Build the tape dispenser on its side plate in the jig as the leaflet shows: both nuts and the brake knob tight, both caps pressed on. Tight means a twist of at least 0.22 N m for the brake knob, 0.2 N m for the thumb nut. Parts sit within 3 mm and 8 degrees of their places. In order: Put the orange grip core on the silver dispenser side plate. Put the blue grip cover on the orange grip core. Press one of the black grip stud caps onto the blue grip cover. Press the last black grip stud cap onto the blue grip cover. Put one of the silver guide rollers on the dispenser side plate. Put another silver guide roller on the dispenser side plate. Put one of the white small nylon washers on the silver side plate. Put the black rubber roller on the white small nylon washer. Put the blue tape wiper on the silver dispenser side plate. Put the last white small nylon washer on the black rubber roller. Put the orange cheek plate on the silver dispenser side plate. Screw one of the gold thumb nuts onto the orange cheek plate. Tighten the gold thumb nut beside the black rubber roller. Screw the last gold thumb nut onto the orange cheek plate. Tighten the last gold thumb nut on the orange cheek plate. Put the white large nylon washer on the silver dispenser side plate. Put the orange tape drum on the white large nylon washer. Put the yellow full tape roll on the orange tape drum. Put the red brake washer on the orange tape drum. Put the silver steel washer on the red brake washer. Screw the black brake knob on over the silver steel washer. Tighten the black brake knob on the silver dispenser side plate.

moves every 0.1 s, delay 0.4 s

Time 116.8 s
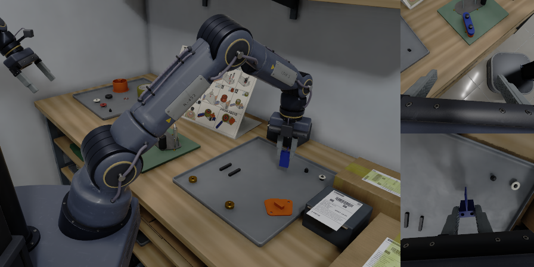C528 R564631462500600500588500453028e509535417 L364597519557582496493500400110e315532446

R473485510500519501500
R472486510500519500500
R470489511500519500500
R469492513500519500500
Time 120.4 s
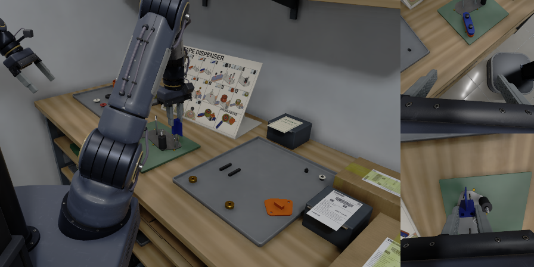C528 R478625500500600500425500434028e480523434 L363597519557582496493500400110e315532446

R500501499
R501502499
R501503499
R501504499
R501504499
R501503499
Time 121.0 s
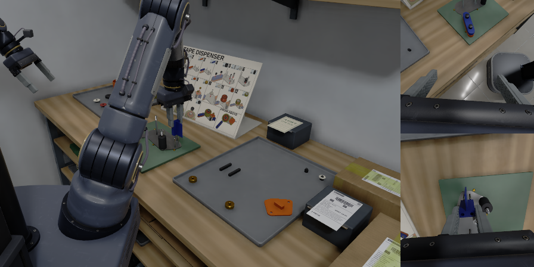C528 R478626500500600500425500434028e480523434 L363597519557582496493500400110e315532446

hold
R500500498
hold
hold
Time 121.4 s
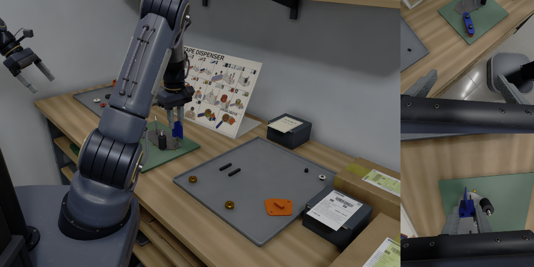C528 R478628500500600500425500434028e480524435 L363597519557582496493500400110e315532446

hold
R499500500
hold
R499502499
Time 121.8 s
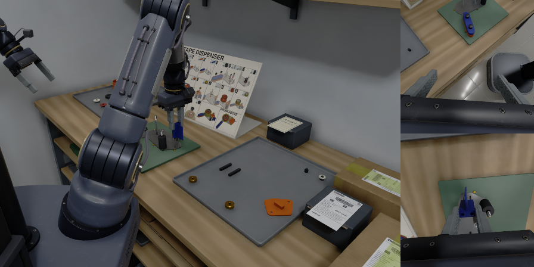C528 R478628499500600500425500434028e480524435 L363597519557582496493500400110e315532446

R499503499
R500504499
R500503499
R500504498
R499504498
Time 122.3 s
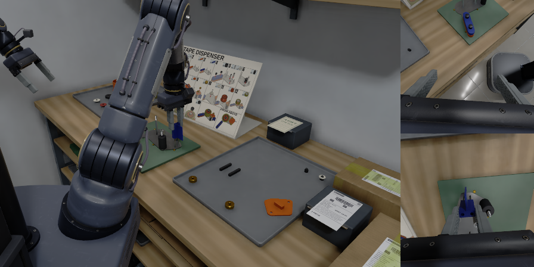C528 R478629499500600500425500434028e480524436 L363597519557582496493500400110e315532446

R500506499
R500507499
R500508499
R500508500
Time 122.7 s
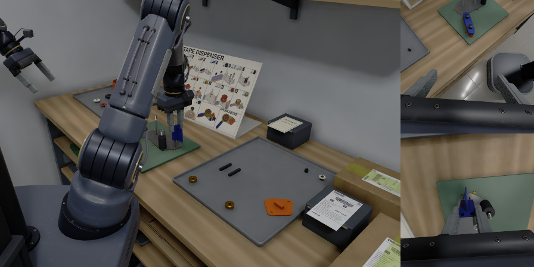C528 R478631499501600500425501434028e480525437 L363597519557582496493500400110e315532446

R500509500
R499508499
R499507499e504505505
R499505500
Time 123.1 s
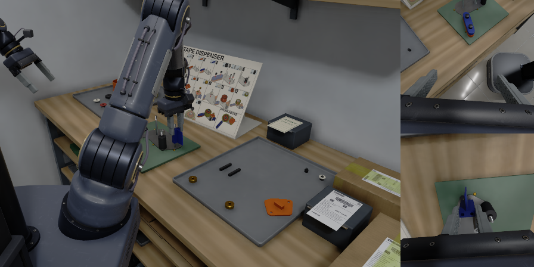C528 R478634499500600500425500434028e480526439 L363597519557582496493500400110e315532446

R499503500
hold
hold
hold
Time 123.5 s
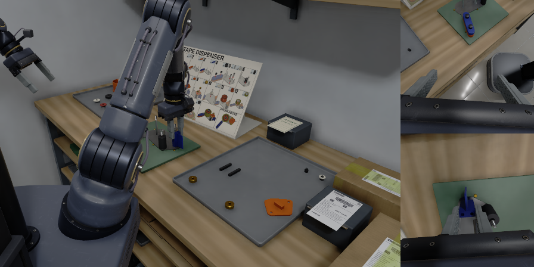C528 R478638499501600500425500434028e481527440 L364597519557582496493500400110e315532446

R499499500500500500515
R499499500500500500507
hold
R499499500501500501500
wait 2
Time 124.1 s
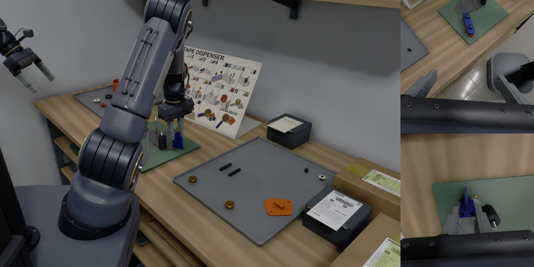C528 R478638499501600500425500434028e481528441 L364597519557582496493500400110e315532446

R501497499
R501494498
R501487498
R502481498
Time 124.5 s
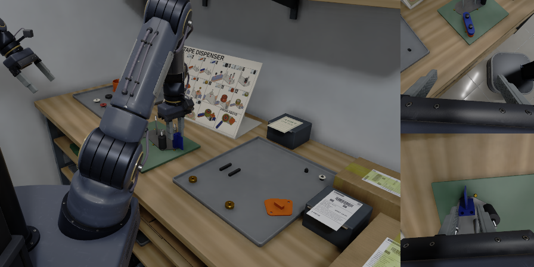C528 R478638500500600500425500434035e481528440 L363597519557582496493500400110e315532446

R508476497
R516475494
R525479491
R535485487
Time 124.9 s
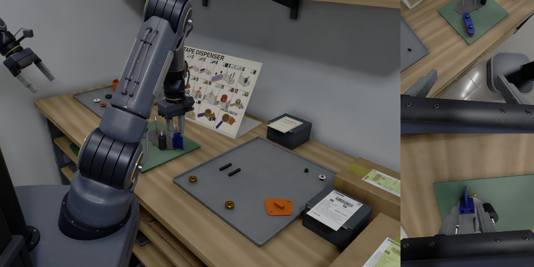C528 R478633499500600500425500434035e481526438 L363597519557582496493500400110e315532446

R541492484
R544496482
R545498482
R547499481
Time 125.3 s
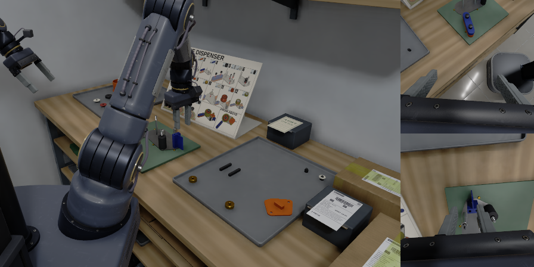C528 R488625496500600500425500434035e483523430 L363597519557582496493500400110e315532446

R546500481
R545499481
R544498481500501500500
R547497480
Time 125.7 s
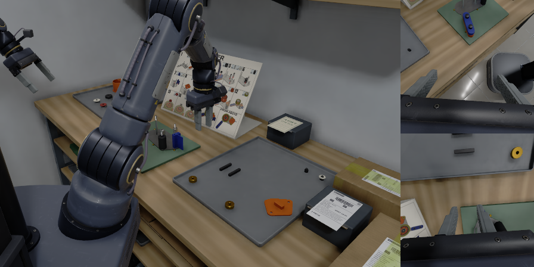C528 R509624488500600500425500434035e488523425 L363597519557582496493500400110e315532446

R547498481
R547499482
R549499481e517511499
R548498480
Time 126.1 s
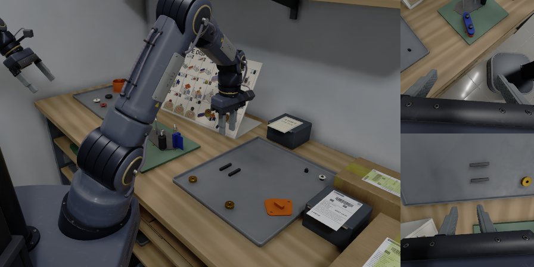C528 R526623481499600500424500434035e492524423 L364597519557582496493500400110e315532446

R547498479
R546498479
R546499480500501499500
R546499480
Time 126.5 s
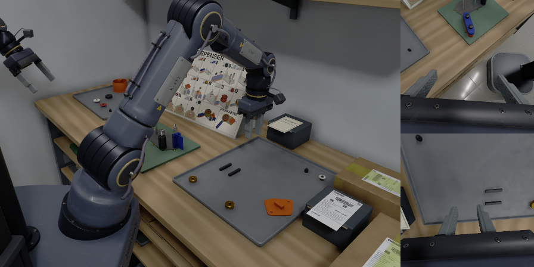C528 R546623473499600500424500434035e498528422 L364597519557582496493500400110e315532446

R544500481
R544500482
R543503483
R540509485
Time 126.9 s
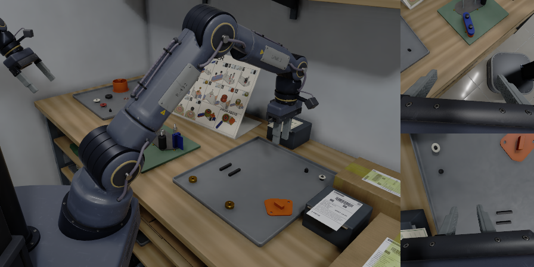C528 R567623464500600500424500435035e506535423 L364597519557582496493500400110e315532446

R536517487
R529523490
R521526493
R513524495
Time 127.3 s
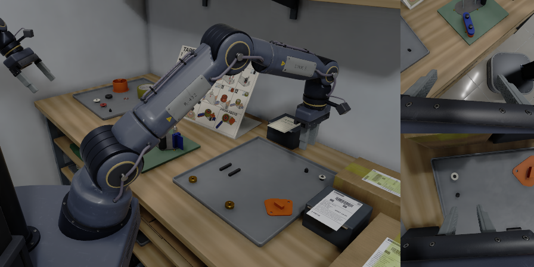C528 R585626457500600500424500435035e515546424 L364597519557582496493500400110e315532446

R506520496
R501517497
R499516498
R499516499
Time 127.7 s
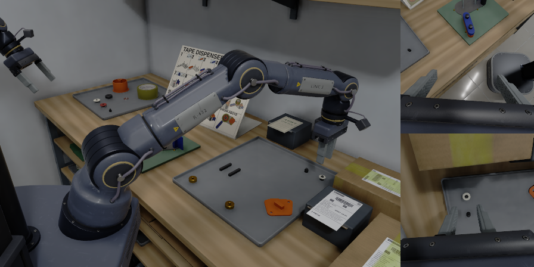C528 R593635454500600500424500435035e523558425 L364597519557582496493500400110e315532446

R499515499
R498513499
R498509499
R498506499
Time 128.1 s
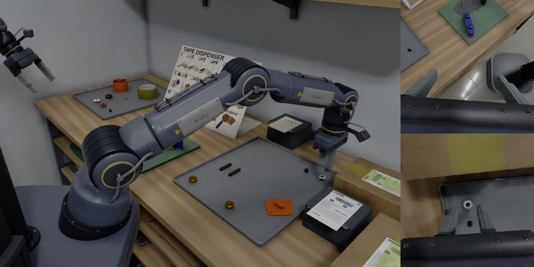C528 R594644454500600500424500435035e524562425 L364597519557582496493500400110e315532446

hold
R499500499
hold
hold
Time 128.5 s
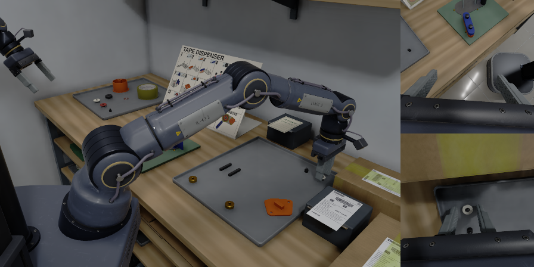C528 R593648454500600500424500435035e524563426 L364597519557582496493500400110e315532446

R499499500500500500495
R500499500500500500475
hold
R499499499
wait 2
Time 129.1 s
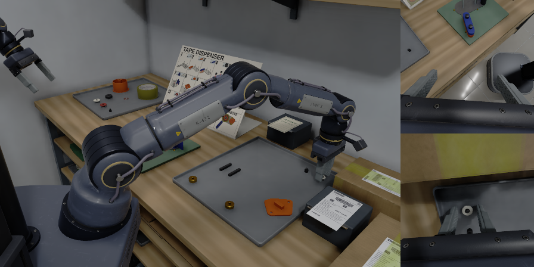C528 R593648454500600500424500435031e525564426 L364597519557582496493500400110e315532446

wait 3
R499498499
R499497499
R499494499
R499490499
R499482499
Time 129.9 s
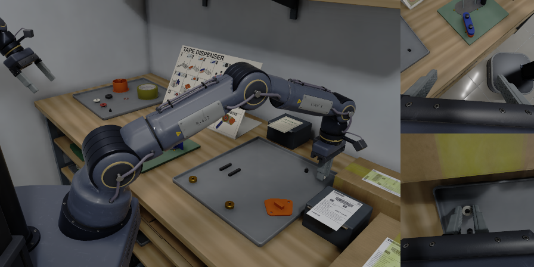C528 R593648454500600500424500435019e525563426 L364597519557582496493500400110e315532446

R498475499
R494468500
R489465502
R481465505
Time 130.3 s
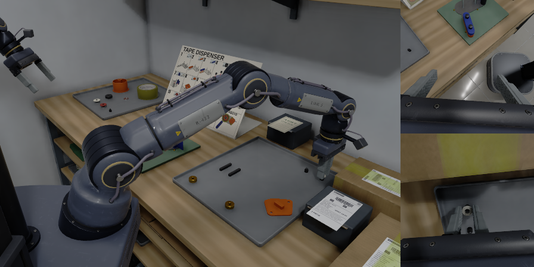C528 R593644454500600500424500435019e524562426 L364597519557582496493500400110e315532446

R472467508e481467495
R464472511
R459478514
R455485516
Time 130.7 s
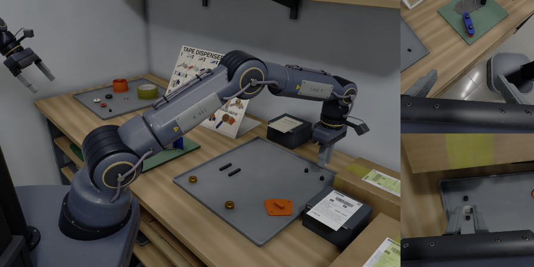C528 R590632455500600500424500435019e519552425 L364597519557582496493500400110e315532446

R454490515
R453495514
R451497513
R452499512
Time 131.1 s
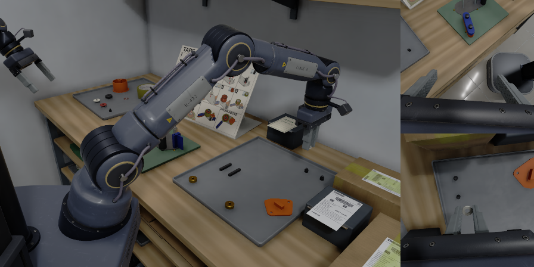C528 R575622460500600500424500435019e509538423 L364597519557582496493500400110e315532446

R453499512
R453499513
R452499514
R451499515
